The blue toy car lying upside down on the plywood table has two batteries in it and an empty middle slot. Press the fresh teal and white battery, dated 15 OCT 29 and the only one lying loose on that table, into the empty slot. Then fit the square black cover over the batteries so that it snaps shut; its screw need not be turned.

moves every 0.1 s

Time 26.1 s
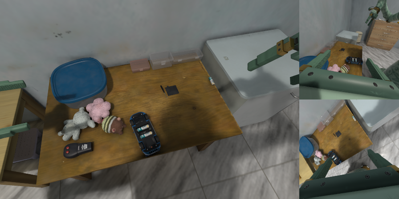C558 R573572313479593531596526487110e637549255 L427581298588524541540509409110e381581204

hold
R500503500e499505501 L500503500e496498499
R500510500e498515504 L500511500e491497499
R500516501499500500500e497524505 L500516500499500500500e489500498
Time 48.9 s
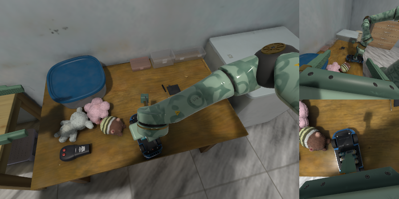C558 R497642305489596525591500541000e567563310 L428580294588524541540509409110e377573199

R504481507499494499500
R508477512499488499500
R513483519499484499500
R516490524499482499540
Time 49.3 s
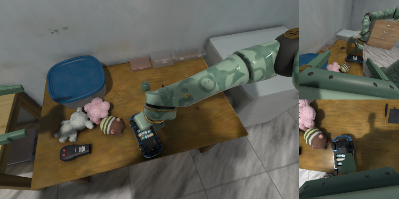C558 R501635312486597521582499558000e573556312 L428580294588524541540509409110e377573199

R517496527501482499540
R518499528503483498540e518485499
R518500527504483497531
R517499526505483497500
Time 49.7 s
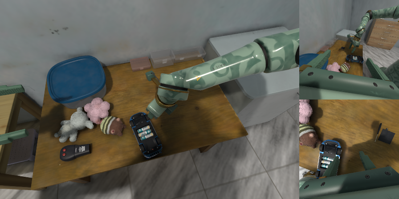C558 R508635324484596521563494577062e581550312 L428581294588524541540509409110e377573199

R517499526505484496500
R517499527505484495500
R517499527505484495500
R518500527504484495500
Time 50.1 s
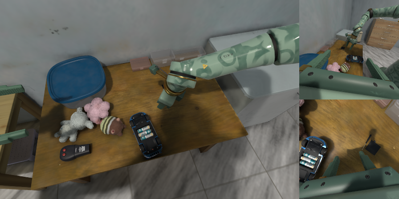C558 R516634336485596524542484589062e585546311 L428581294588524541540509409110e377573199

R518499527501483496500
R517499526499482497500
R516499526497483499500
R516500525495483500500
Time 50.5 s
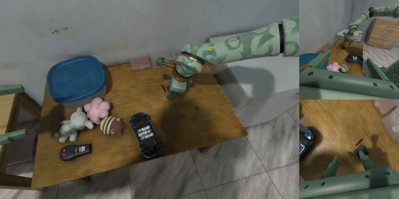C558 R523635348483597517517486598062e587543311 L428581294588524541540509409110e377573199

R516500524494483501500
R515501523493483502500
R513505521493484503500
R511510519494484504500
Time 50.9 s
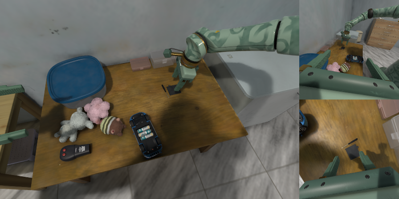C558 R530636358477597502493496600062e586546311 L428581294588524541540509409110e377573199

R508515513495486505500
R505516507496488504500
R503514503498490503500
R501511501500493502500
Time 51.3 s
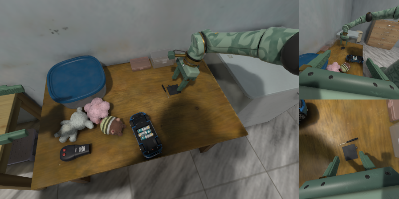C558 R532643361472596492476501597062e580554311 L428581294588524541540509409110e377573199

R501508500501495501500
R500505500
R500502500500499500500
R500500500500499500500
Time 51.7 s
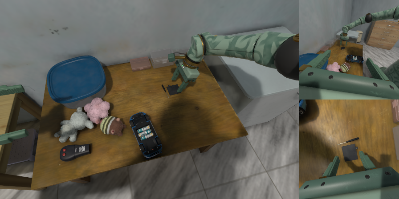C558 R532645361472596491472500596062e578557311 L428581294588524541540509409110e377573199

hold
hold
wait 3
R500503500
R500508500
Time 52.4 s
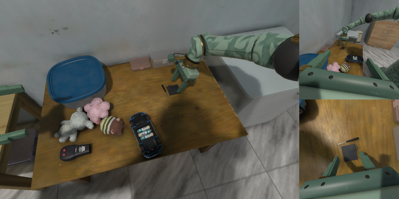C558 R532646361472596492472500596062e577557311 L428581294588524541540509409110e377573199

R500512500
R500514500
R500512500
R500509500
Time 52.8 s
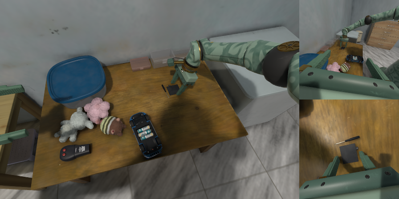C558 R532652361472596491472500596062e574562310 L428581294588524541540509409110e377573199

R500506500
R500504499
hold
hold
hold
